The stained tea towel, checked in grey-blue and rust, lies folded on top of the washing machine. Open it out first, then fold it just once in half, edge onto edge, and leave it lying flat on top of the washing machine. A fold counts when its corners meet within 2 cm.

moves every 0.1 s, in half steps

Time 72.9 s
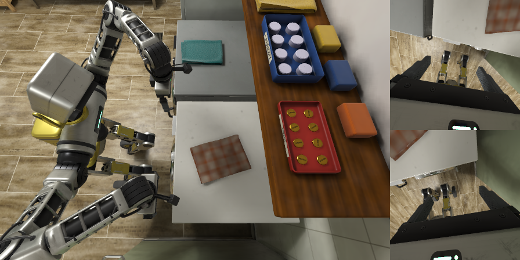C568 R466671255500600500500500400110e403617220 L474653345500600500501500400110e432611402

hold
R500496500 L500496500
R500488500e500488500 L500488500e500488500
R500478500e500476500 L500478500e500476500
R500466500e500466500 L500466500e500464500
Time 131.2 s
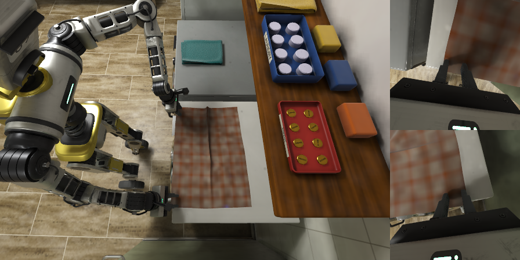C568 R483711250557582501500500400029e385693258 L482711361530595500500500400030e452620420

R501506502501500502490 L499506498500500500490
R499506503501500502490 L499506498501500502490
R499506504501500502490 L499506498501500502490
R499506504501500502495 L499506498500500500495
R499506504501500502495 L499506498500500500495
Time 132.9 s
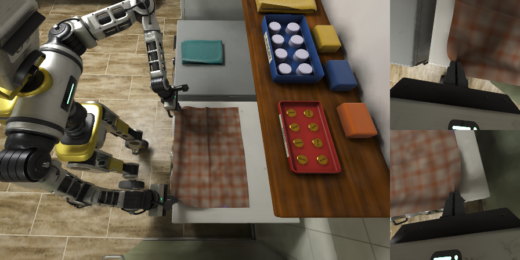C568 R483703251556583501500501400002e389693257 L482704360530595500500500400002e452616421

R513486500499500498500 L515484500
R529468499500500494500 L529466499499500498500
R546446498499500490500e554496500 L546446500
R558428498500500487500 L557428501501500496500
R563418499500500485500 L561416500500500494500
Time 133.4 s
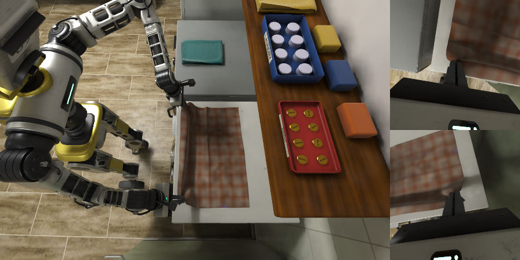C568 R492692251562579501500501400002e400692256 L492692360532595500500500400002e451610421

R562414497499500484500 L559412500500500494500
R558410497499500484500 L559412500500500494500
R554410498501500483500 L556412499500500494500
R548408500500500481500 L550408499500500494500e494456487
R541404498498500482500 L540404500502500493500e491456490
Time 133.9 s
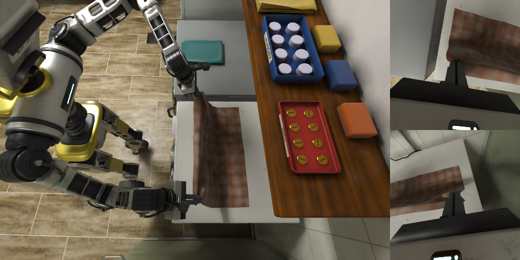C568 R507668251573568501501501400002e420685254 L507668360537593500500499400002e449600419

R529400497499500484500 L527400500500500494500e489462493
R516398499500500485500 L517398501501498496500
R508396500500500487500 L511396501501498496500
R506394498500500487500 L506396500501500496500
R506396498500500487500 L506396500501500496500
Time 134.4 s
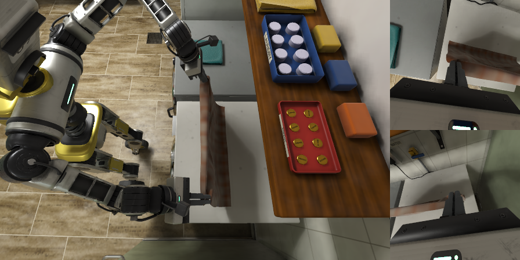C568 R512640251582558501501501400002e436673252 L511640360541591500500500400002e446589418

R510404499498502488500 L511404501501500496500
R531452499499502490500 L530452501500500492500
R552508498 L552510500500500487500
R565554501500498500500e491518518 L567554500502500487500e521522485
R569574499499500504500 L569574499500500487500e524530484
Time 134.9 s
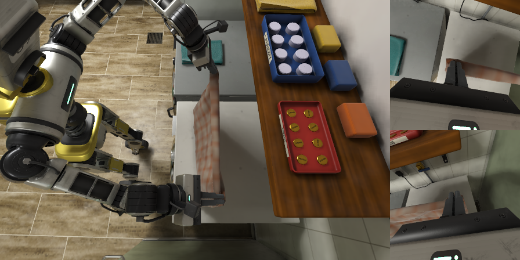C568 R522632251585553501501501400002e442667252 L521633360548587500500500400002e447588414

R570580497500500508500 L569578499500500485500
R573578498499500511500 L573578500500500485500
R577576499499500511500 L578576501500500485500
R577574499499500511500 L578574501499500484500
R567578500500500513500 L569580499501500483500
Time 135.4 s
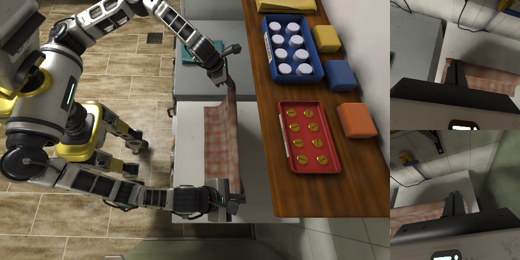C568 R540651251580560501501501400002e444666255 L539651360558582500500500400002e455600408

R552588500500500515500 L554588500501500483500
R531598499500500513500 L531598499
R510604499499500509500 L511604501499500498500
R498608501500500506500 L498608501499500504500
R494608500500500508500 L494608502500500506500
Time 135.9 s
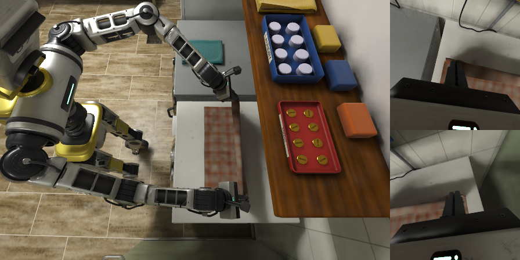C568 R549675251573568501501501400002e443668257 L549675360564577500500500400002e459615402

R487608500499500511500 L487608500500500513500
R475604501500500513500 L477604499500500519500
R450582501501502516500 L452582500500500527500
R427558502500500519500 L427558502502500533500
R425538501499500517500 L423538503501500531500
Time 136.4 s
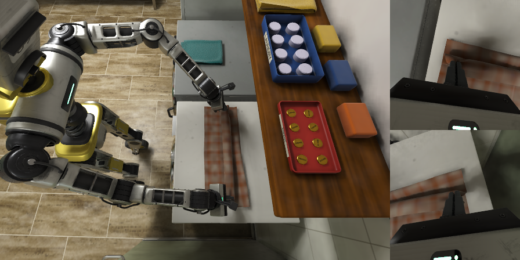C568 R541701252565576501500501400002e434677257 L541701360549587500500500400002e460626400

R437528499500500513500 L435528501500500527500
R454518500501500510500 L454518500501500523500
R466510500500500508500 L466510500501500516500
R483504499 L481506500501500510500
hold
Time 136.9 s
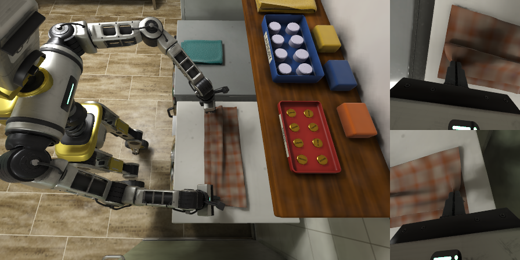C568 R527707251557582501500501400002e427681256 L527707360530595500500500400002e459626402

R500500500 L500500500
hold
hold
hold
R490496503 L493494504
R480492508 L484488509
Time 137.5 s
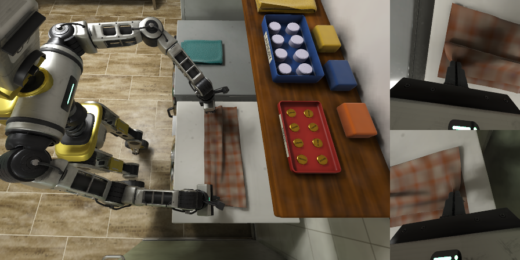C568 R526706252556583501500501400002e426682256 L526706360529596500500500400002e459626403

R469492514 L473490515e494478527
R465498515 L470496518
R473502513 L475502514
R483504507 L486504509
hold
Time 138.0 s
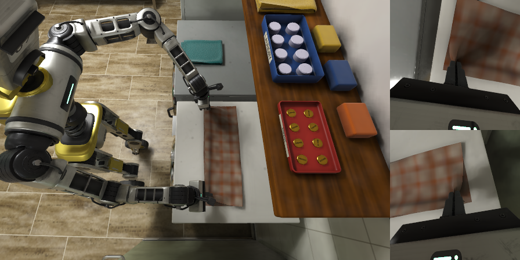C568 R519706255557582501500501400002e420685257 L520705363530595500500500400002e457622409

R500502500
hold
hold
L498502501515500500500
L496502499531500499500
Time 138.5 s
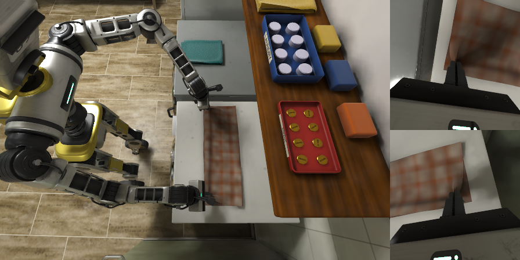C568 R519706255556583501500501400002e420685257 L519706363530595507500507400002e458622407

R497502499 L497502499537500499500
L497504499535500499500
R499504498 L499508498529500499500
R500508494 L498512494519500500500
R500512492 L500514492503500501500
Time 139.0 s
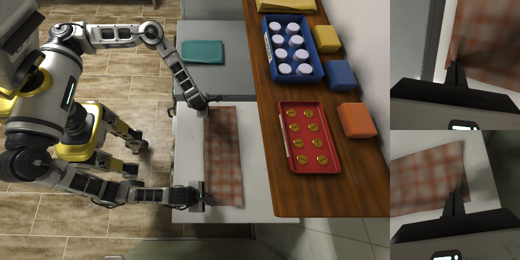C568 R519707254557582501500501400002e420685257 L519708362529591530500532405002e461623393

R500514492 L500514492487500500500
R500512494 L499510496475500500500
R499510498 L499508498469500501500
R498508501 L501508502465500501500
R501508502 L499508504465500501500
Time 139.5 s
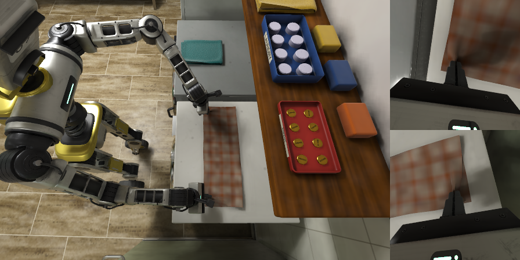C568 R519710253556583501500501400002e419686256 L519711362530595506500506400002e459625403

R500506500 L499506504479500500500
R499506498500500500532 L501504502494500500532
R500504494 L501504502
R500504494 L500502506
R500504494 L500502508
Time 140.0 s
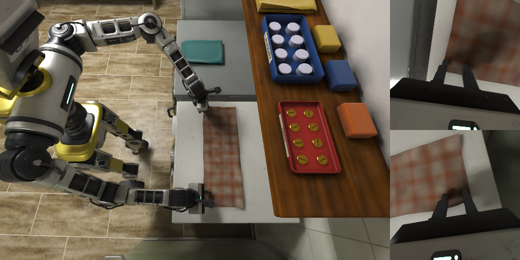C568 R519711253557582501501501400034e418686256 L519711363530595500500500400034e457626408

R500502494 L500502508
R500492494e506502505 L501492504
R499478496 L501476502
R496448499 L496448501
R489422497e507494496 L488422502e492448521
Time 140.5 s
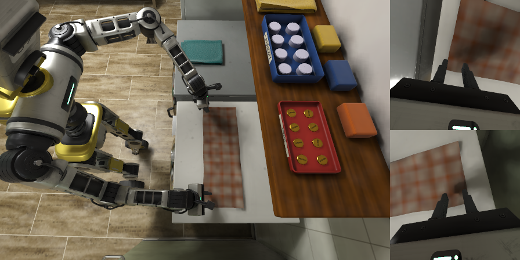C568 R518703252557582501500501400034e420686256 L518703364530596500500500400034e457622410

R478412496e515488487 L476410503
R467410496 L466410504
R458418494 L460418506
R458432494 L460432506
R474462498 L474462504
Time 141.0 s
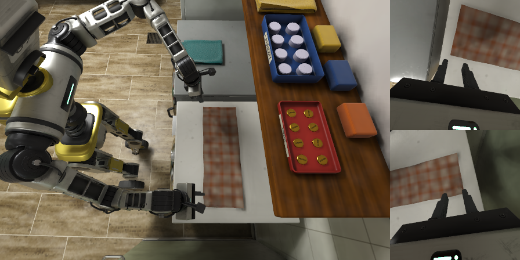C568 R509682250557582501500501400034e422683252 L509682365530595500500500400034e452608419

R493488498 L490488501
hold
hold
hold
R500500500
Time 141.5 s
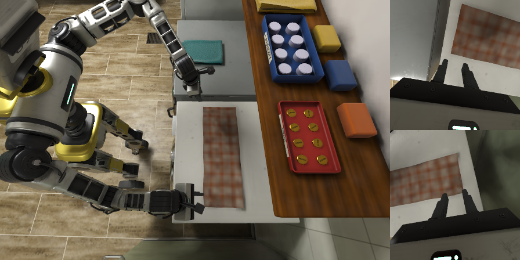C568 R508681250556583501500501400034e422683252 L508682365530596500500500400034e451607420

hold
hold
hold
hold
hold
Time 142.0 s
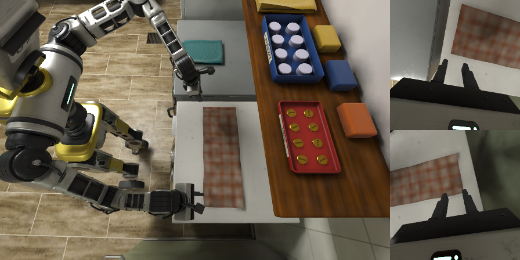C568 R508681250556583501500501400034e422683252 L508682365530596500500500400034e451607420

done
